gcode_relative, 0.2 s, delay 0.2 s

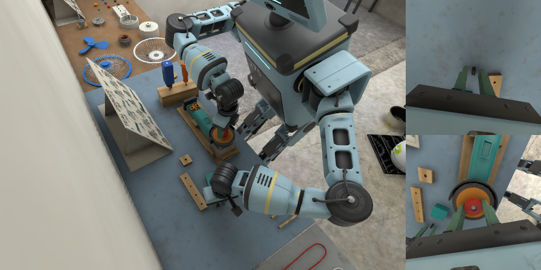R 322 112 126, -1 0 -100, -82 -57 0, 40. L 439 336 24, 0 1 -100, 99 -11 0, 25. Base. Camera 633 588 861, -25 -54 -81, -92 39 3

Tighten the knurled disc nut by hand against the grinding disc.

T1 G91 G1 X0.0 Y0.0 Z0.0 A0.0 B0.0 C0.0 S58.6
